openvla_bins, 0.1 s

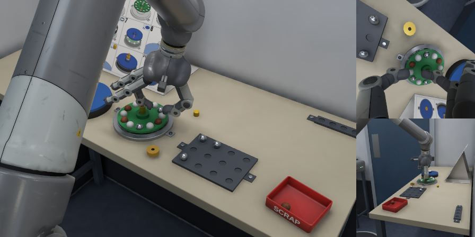R -54 -23 1066, -22 75 63, -96 -28 0, 24, tips 0 -25 158, 30 122 160, 0 23 160, -30 124 157. Camera 701, 0 -79 -61

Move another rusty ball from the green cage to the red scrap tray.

128 129 128 128 128 128 41 128 128 128 128 128 128 128 128 128 128 128 128
